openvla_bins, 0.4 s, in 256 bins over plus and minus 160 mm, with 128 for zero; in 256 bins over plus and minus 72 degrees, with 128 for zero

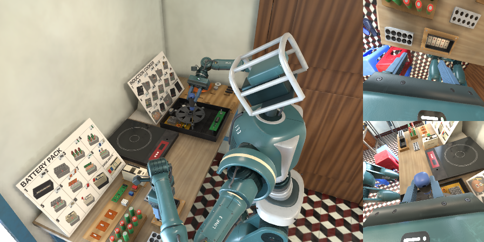R 56 -117 1450, -38 91 -18, -87 -29 40, 32. L -65 312 1019, 4 77 64, 40 -60 69, 80. Base. Camera 1856, -4 -77 -64

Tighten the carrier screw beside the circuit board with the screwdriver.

128 128 128 129 148 144 0 128 128 128 128 128 128 185 128 128 128
